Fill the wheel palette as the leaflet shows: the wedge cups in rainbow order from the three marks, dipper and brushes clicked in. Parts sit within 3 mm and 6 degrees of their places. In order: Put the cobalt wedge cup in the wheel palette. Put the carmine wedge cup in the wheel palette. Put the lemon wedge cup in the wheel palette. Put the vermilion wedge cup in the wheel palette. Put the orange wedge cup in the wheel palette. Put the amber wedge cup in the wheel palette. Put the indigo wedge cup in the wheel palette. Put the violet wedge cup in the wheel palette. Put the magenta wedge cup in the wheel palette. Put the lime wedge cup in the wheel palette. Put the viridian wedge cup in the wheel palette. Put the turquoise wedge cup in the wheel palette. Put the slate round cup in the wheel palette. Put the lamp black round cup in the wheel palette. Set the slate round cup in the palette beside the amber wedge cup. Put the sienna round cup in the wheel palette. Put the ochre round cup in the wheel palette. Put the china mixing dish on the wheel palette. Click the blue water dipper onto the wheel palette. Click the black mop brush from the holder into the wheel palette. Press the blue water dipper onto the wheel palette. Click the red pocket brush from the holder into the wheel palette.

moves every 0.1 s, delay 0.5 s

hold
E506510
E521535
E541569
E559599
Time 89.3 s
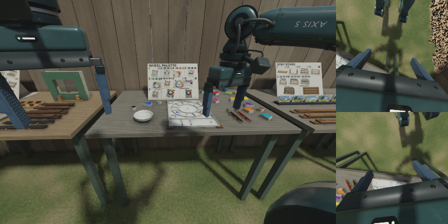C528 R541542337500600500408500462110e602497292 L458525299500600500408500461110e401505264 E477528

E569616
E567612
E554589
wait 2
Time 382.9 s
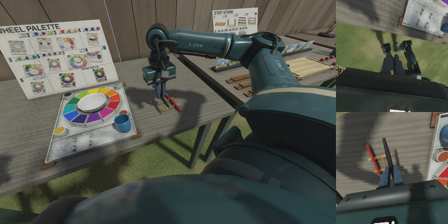C546 R491577354500600500409500459011e565532347 L403564265527596511588471537009e378522185 E461546

R476499481499519500500
R477501481500519500500
R477499482500519501500
R477499483500518501500
R475500483500519500500
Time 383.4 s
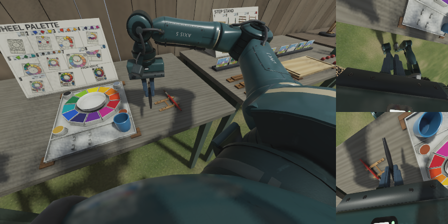C546 R480573345500600500400500492011e553527349 L403564265527596511588471537009e378521185 E461546

R475500482500519500500
R475500481500519500500
R475500481500519501500
R475500481500519501500
R476500482500518500500
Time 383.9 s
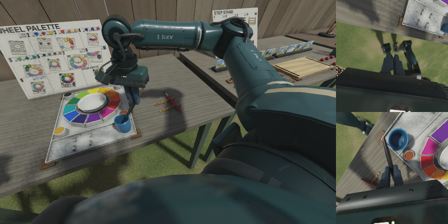C546 R469573336500600500403500523011e543526350 L403564265527596511588471537009e378522185 E461546

R476501481500519500500
R476501481500519500500
R476500482500519500500
R476500483500519500500
R475501483500518501500
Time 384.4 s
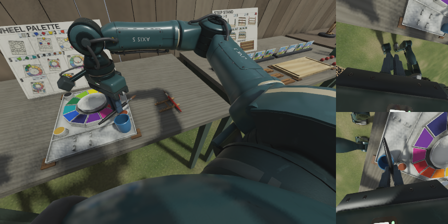C546 R456573327500600500416500554011e528524348 L403564265527596511588471537009e378522185 E461546

R476501483500518501500
R476502482500518500500
R475510480500512500500
R476521480500505500500
R484528487
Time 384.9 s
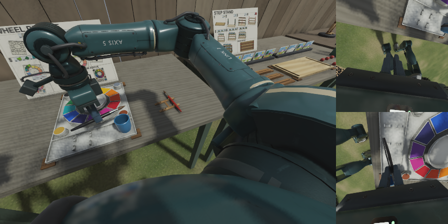C546 R443573317501600500440501580011e513523344 L403564265527596511588471537009e378522185 E461546

R493530496
R499526500500500501500
R500519500
R500510500
R500503500
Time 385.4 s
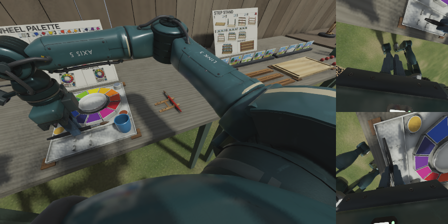C546 R430578307501600500461501592011e499524337 L403564265527596511588471537009e378522185 E461546

hold
hold
hold
R500501500
R499501499
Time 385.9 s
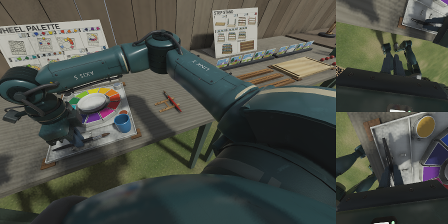C546 R428590306500600500461500592011e497530336 L403564265527596511588471537009e378522185 E461546

R499502499
R499503500
R500504500
R500504500
R500504500
R500503500
R500503500
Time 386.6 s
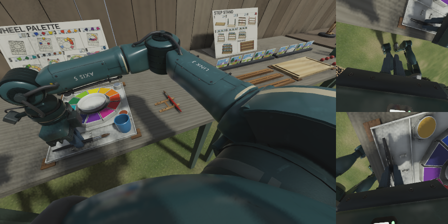C546 R428590306500600500461500592011e497530336 L403564265527596511588471537009e378522185 E461546

R500503500
R500503500
hold
hold
R500504500
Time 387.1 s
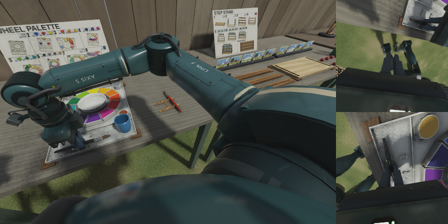C546 R428592306500600500461500592011e496531336 L403564265527596511588471537009e378522185 E461546

hold
R500505500
R499506500
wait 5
R499504500
R499502500
R499500500
R500498500
R499497500
R499496500
R500496500
hold
hold
hold
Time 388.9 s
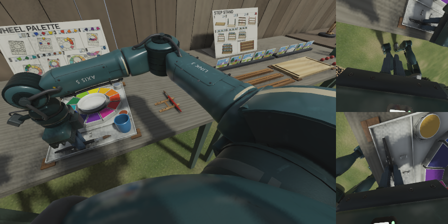C546 R428592306500600500461500592011e497531336 L403564265527596511588471537009e378522185 E461546

R500500500
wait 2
R500501500
R500503500
R499504499
R499504499
R500504500
R500504500
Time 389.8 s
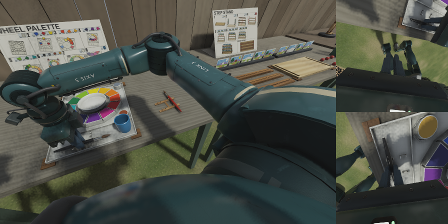C546 R428591306500600500461500592011e497531336 L403564265527596511588471537009e378522185 E461546

R501505500
R501506500
R501508500
R501509500
R501510500
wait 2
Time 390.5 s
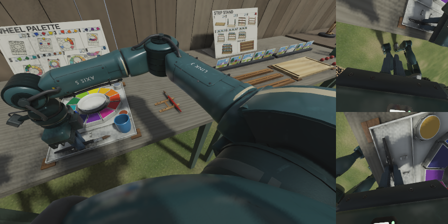C546 R428592306500600500461500592011e496532336 L403564265527596511588471537009e378522185 E461546

hold
hold
R501508501
R500506501
R500505501
R500503501
R500502501
hold
R500501501
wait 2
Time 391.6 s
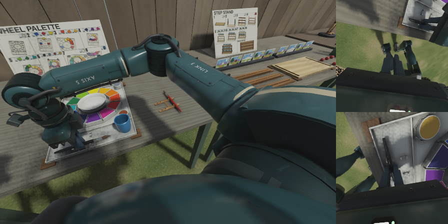C546 R428592306500600499461500592011e496532336 L403564265527596511588471537009e378522185 E461546

R500501501501500500509
hold
R500501501500500500509
R500501501500500500509
R500501501500500500509
R500500501
R500499500500500500509
hold
R500498500
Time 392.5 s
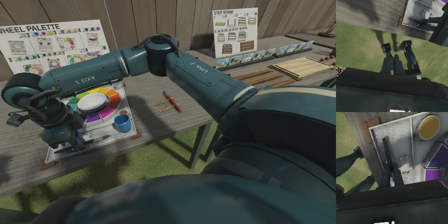C546 R428592306500600500461500592012e496532336 L403564265527596511588471537009e378522185 E461546

R499497500
hold
R500498500
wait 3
R500500500500500499490
hold
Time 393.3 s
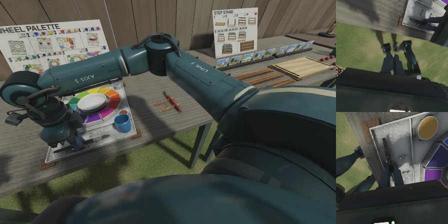C546 R428591306500600500461500592012e496531336 L403564265527596511588471537009e378522185 E461546

hold
hold
hold
hold
R501501500
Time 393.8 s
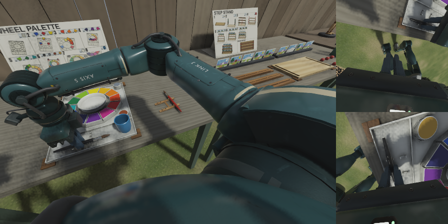C546 R428591306500600500461500592012e496531336 L403564265527596511588471537009e378522185 E461546

R502502500
R502503500
R501503500
R500503500
R500503500
R500503500
R500505499
R499506499
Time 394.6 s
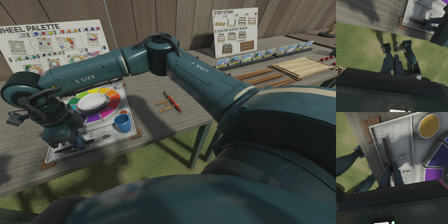C546 R428592306500600500461500592011e496531336 L403564265527596511588471537009e378522185 E461546

R499507500
hold
R499507500500500500500
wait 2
R500505500
R500503500
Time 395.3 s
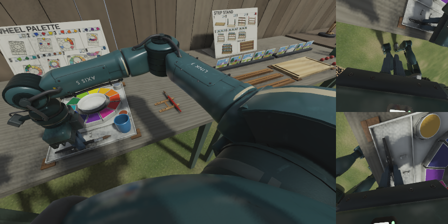C546 R428593306500600500461500592011e496532336 L403564265527596511588471537009e378522185 E461546

R500502500
R500501500
R500500500
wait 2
R500500500500500500509
hold
R500500500500500500509
R500500500500500500509
R500500500500500500509
R500500500500500500509
R500500500500500500509
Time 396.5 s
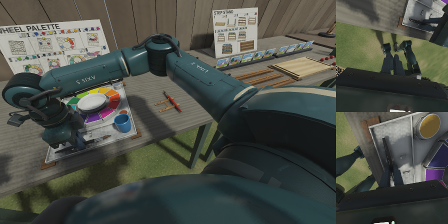C546 R428592306500600500461500592011e497532336 L403564265527596511588471537009e378522185 E461546

R500500500500500500509
hold
R500500500500500500509
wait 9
R500499500
hold
R500499500
R500499500
R500498500
hold
R500499500
R500499500
hold
hold
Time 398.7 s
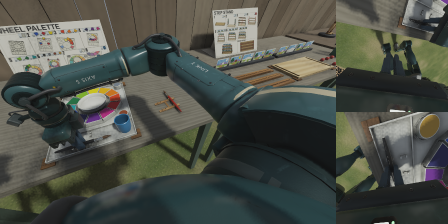C546 R428592306500600500461500592012e497531336 L403564265527596511588471537009e378522185 E461546

hold
R500500500500500500490
hold
hold
R499501500
R499502500
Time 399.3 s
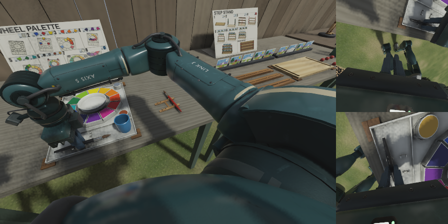C546 R428591306500600500461500592012e497531336 L403564265527596511588471537009e378522185 E461546

R500502500
R500502500
R500503500
R500503500
R500503500
R500504500
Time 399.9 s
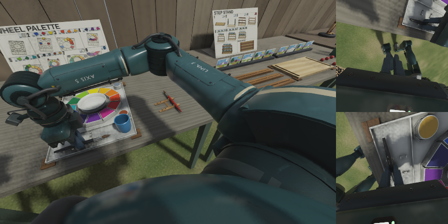C546 R428592306500600500461500592011e496531336 L403564265527596511588471537009e378522185 E461546

R500505500
R500506500
R500507500
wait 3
R501506500
R501504500
R501503500
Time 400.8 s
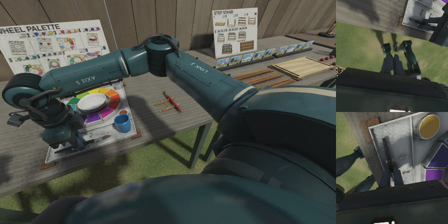C546 R428592306500600500461500592011e496532336 L403564265527596511588471537009e378522185 E461546

R501502500
R501501500
R501500500
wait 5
R500500500500500500515
R500500500500500500506
hold
hold
hold
hold
R500500500500500500497
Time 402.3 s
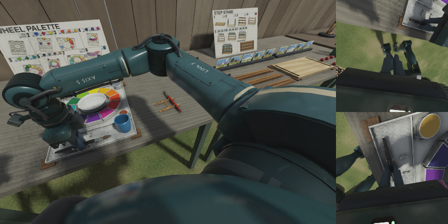C546 R428592306500600500461500592015e497532336 L403564265527596511588471537009e378522185 E461546

R500500500500500500496
hold
R500500500500500500497
hold
hold
hold
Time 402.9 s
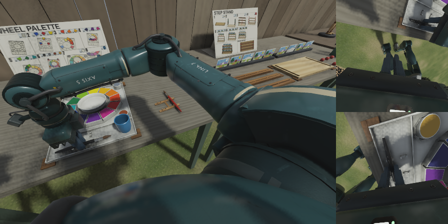C546 R428592306500600500461500592013e497532336 L403564265527596511588471537009e378522185 E461546

hold
R500500500500500500496
R500500500500500500509
hold
hold
R500500500500500500509
R500500500500500500509
R500500500500500500509
R500500500500500500509
hold
R500500500500500500509
hold
R499500500
hold
hold
R499499499
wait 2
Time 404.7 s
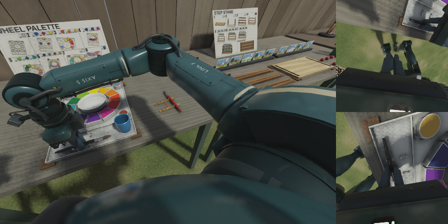C546 R428592306500600500461500592012e497532336 L403564265527596511588471537009e378522185 E461546

R499500500
hold
hold
hold
R500500500500500500490
hold
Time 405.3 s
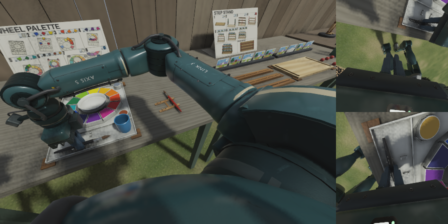C546 R428592305500600500461500592012e496532336 L403564265527596511588471537009e378522185 E461546

R500499500
R500498500
R501496500
R501495500e501493500
R501493501
R501492501
